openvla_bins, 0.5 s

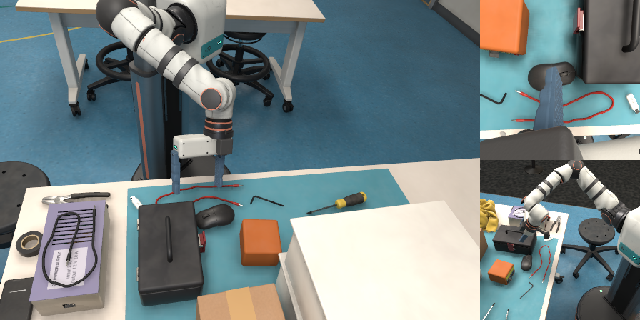R -57 52 842, -6 95 31, -86 11 -50, 95. Camera 1585, 12 -69 -72

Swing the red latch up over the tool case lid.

done
